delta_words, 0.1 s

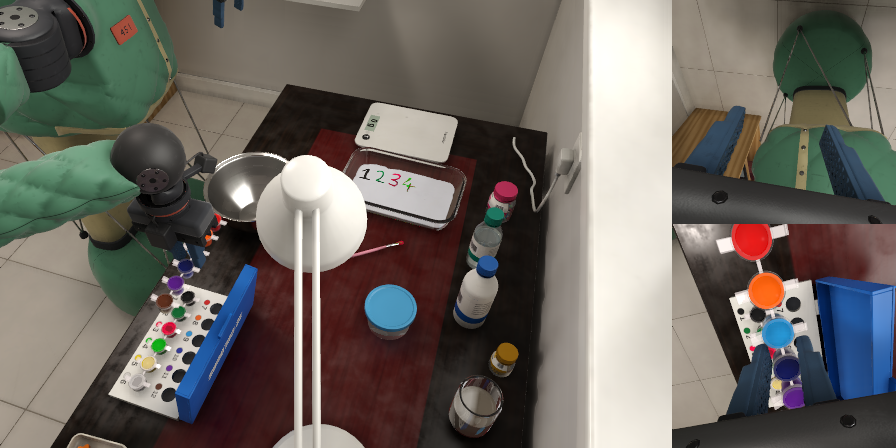R -234 642 475, 1 100 0, 95 -1 -30, 23. L -246 571 1108, -22 95 21, -48 8 -87, 66. Camera 804, -1 76 64, 100 1 0

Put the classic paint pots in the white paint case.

R left 26 down 38 near 40 tipnear 1 close 23 L right 0
